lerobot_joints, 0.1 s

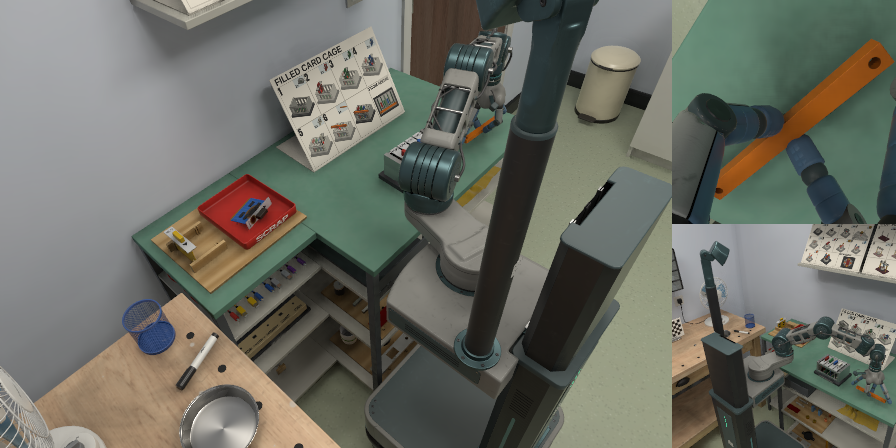R joints 16 57 54 61 0 65 -69, 365 -535 883, 0 0 -100, 100 -7 0, 11, tips 0 -14 157, 107 0 151, 0 16 157, -107 0 151. Torso joints 593. Base. Camera -245 646 1819, 52 -45 -72, -72 -69 -8
{"j1.pos": 16.3, "j2.pos": 57.0, "j3.pos": 53.8, "j4.pos": 60.7, "j5.pos": 0.0, "j6.pos": 65.3, "j7.pos": -69.2, "grip.pos": 7, "thumb_x.pos": 0.0, "thumb_y.pos": -13.7, "thumb_z.pos": 156.6, "index_x.pos": 107.3, "index_y.pos": 0.0, "index_z.pos": 151.3, "middle_x.pos": 0.0, "middle_y.pos": 15.9, "middle_z.pos": 156.7, "ring_x.pos": -107.2, "ring_y.pos": 0.0, "ring_z.pos": 151.4, "t1.pos": 592.7, "forward.pos": 0.0, "left.pos": 0.0, "turn_left.pos": 0.0}

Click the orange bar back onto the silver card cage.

{"j1.pos": 16.4, "j2.pos": 57.0, "j3.pos": 53.8, "j4.pos": 60.7, "j5.pos": 0.0, "j6.pos": 65.3, "j7.pos": -69.2, "grip.pos": 0, "thumb_x.pos": 0.0, "thumb_y.pos": -3.3, "thumb_z.pos": 151.4, "index_x.pos": 106.3, "index_y.pos": 0.0, "index_z.pos": 152.3, "middle_x.pos": 0.0, "middle_y.pos": -1.2, "middle_z.pos": 147.5, "ring_x.pos": -106.2, "ring_y.pos": 0.0, "ring_z.pos": 151.4, "t1.pos": 592.7, "forward.pos": 0.1, "left.pos": 0.0, "turn_left.pos": 0.0}
